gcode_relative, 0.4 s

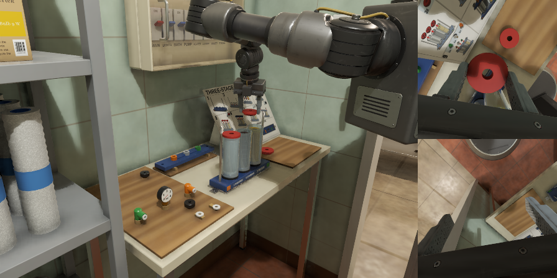R 291 -126 422, 0 0 -100, 0 100 0, 110. L 568 221 199, 19 -16 -97, -66 -75 0, 57. Base. Camera -445 726 481, 89 -30 -34, -31 -95 1

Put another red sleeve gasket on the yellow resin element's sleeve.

T2 G91 G1 X-71.2 Y29.8 Z7.1 A0.0 B0.0 C0.0 S52.0
